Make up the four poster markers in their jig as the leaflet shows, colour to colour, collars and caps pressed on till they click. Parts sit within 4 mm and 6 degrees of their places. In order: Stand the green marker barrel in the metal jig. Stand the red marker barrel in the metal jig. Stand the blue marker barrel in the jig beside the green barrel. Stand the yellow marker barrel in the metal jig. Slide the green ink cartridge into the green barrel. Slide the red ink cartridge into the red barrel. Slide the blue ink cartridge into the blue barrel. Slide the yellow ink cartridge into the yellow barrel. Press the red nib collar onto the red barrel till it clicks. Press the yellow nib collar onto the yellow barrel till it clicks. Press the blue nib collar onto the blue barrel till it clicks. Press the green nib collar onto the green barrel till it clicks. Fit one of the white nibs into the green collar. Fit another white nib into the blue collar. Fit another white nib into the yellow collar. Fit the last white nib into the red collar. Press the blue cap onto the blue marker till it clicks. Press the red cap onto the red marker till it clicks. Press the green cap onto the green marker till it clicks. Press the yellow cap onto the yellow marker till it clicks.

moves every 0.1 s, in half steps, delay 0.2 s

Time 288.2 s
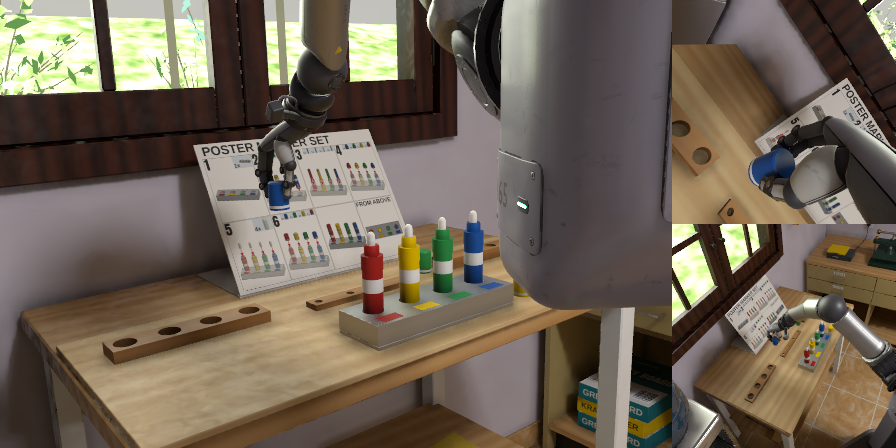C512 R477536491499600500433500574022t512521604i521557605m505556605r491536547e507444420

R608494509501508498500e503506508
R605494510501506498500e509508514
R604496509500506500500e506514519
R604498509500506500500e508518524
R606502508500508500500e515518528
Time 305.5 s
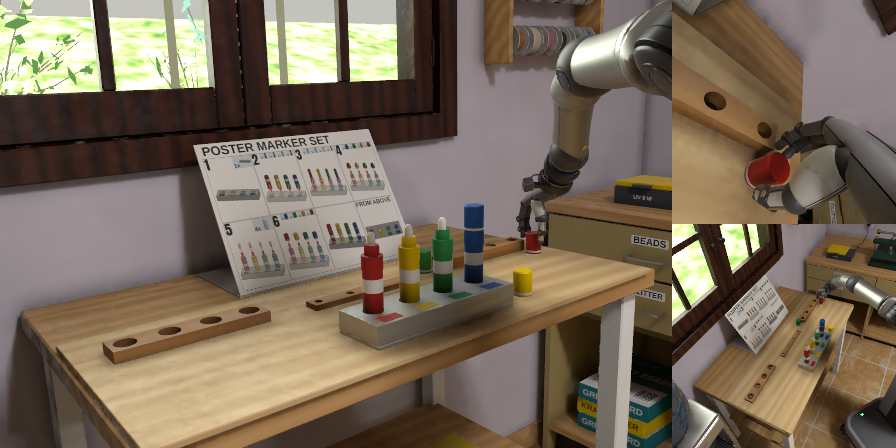C512 R599578574499600500475500597042t513512604i520567605m505566605r492534556e593495490

hold
R499498497500500500500
hold
hold
Ri499500500
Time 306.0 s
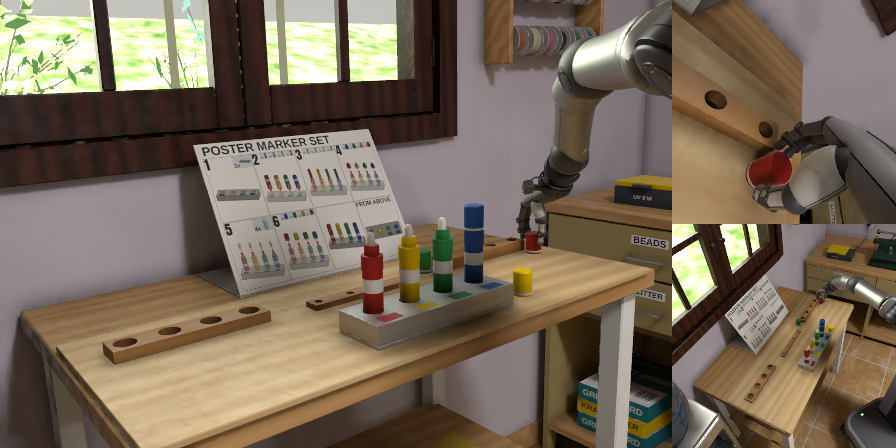C512 R599579574499600501475499597042t513512604i520566605m505566605r492534556e594496490

Ri499501500
hold
hold
R500498496
hold
hold
Ri501500500
R500496496
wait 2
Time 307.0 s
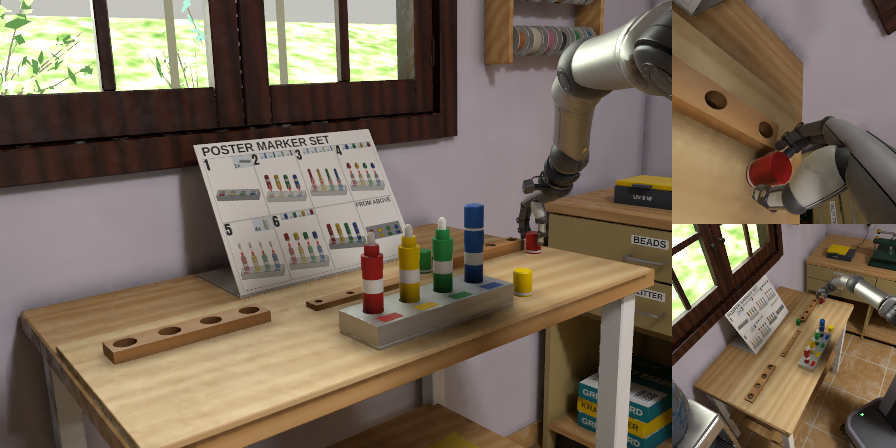C512 R599579574499600500475499597042t513512604i519567605m505566605r492534556e593496490

hold
hold
hold
R498498495
hold
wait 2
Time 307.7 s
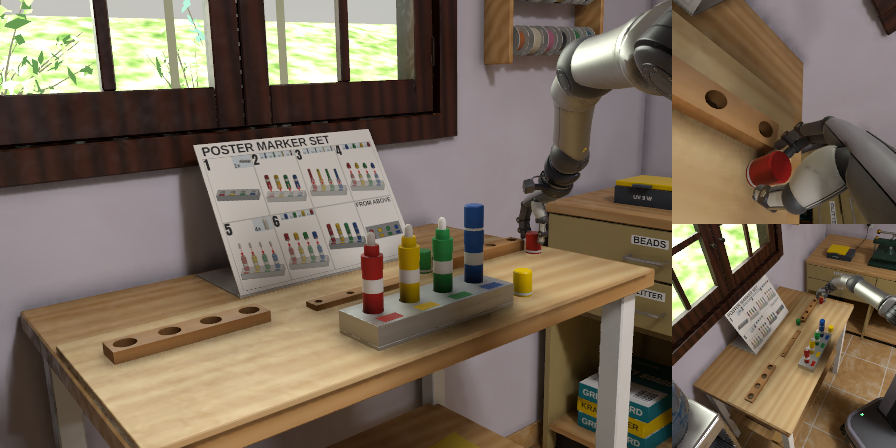C512 R599579574499600500475499597042t513512604i520567605m505566605r492534556e593495490

Rt500503500i500497500m500497500
Rt500505500i500495500m500495500
Rm500495500
Rt500504500i500495500m500495500
Rt500504500i500495500m500495500
Ri500495500m500495500
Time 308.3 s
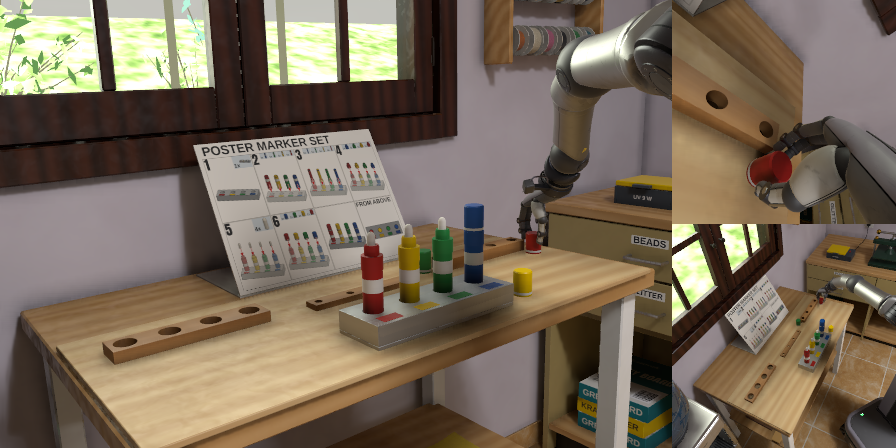C512 R599579574499600500475499597033t513516604i520562605m505562605r492534556e593495490

Rt500504500i500495500m500495500
Rt500499500i500495500m500499500
Ri500495500
Rt500509498i499497499m500495498r500500499
Rt502520495i498494498m500491496r500500497
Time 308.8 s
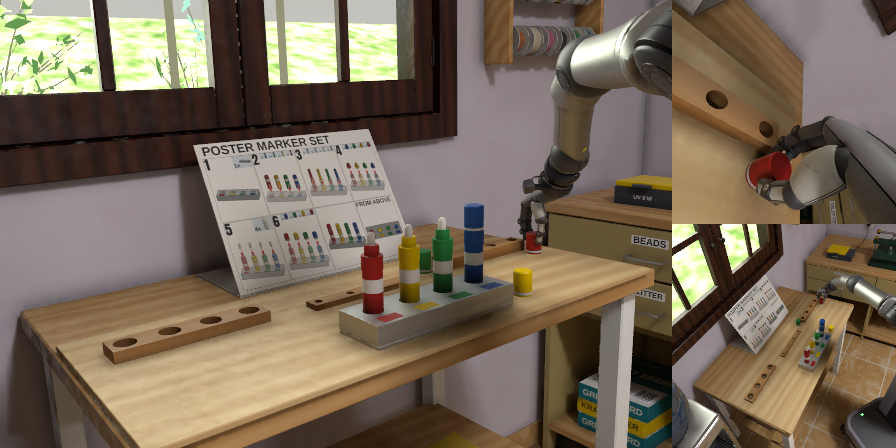C512 R599579574499600500475499597027t513517605i521556606m505557606r492534556e593495490

Rt501517496i499496498m500493497
Ri499494498m500493497
Rt501517496i499492498m500491497r500500498
Rt502519495i498491498m500490497r500500498
R499492497t502521494i498490497m500489496r500500498
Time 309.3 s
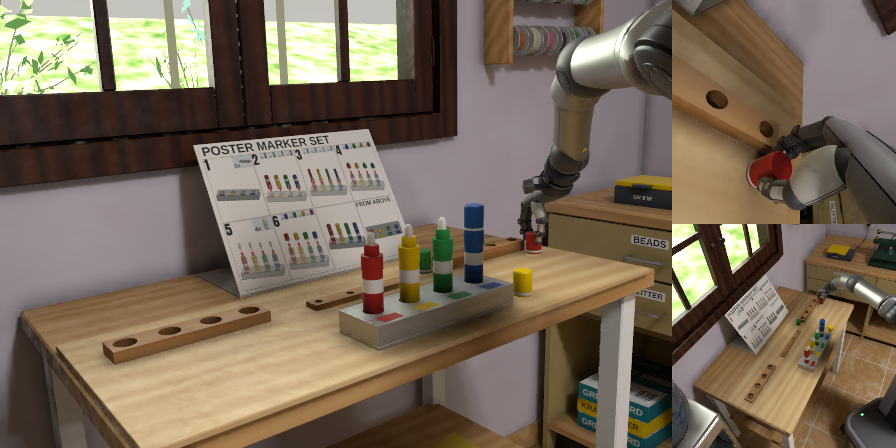C512 R599579574499600500475499597023t513520604i520556605m505556605r492534553e593495490

R499484497r500500498
R499472497r500500498
R497460496
R497448496r500501498
R498436495
